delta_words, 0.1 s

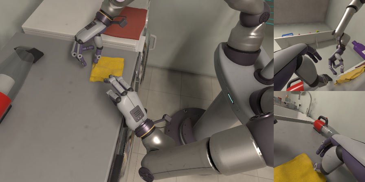R -155 531 492, -5 94 -34, -87 -21 -44, 30, tips 17 29 137, 25 75 138, 5 75 137, -11 30 88. L -50 497 343, -64 31 70, 24 95 -19, 60, tips 16 -13 137, 26 -90 138, 6 -90 138, -11 -31 88. Camera 574, 4 83 56, 100 -5 0

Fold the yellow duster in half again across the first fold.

R left 1 down 9 near 9 open 1t500500500i500500500m500500500r500500500 L right 0 close 1t500499500i500500500m500500501r500500500
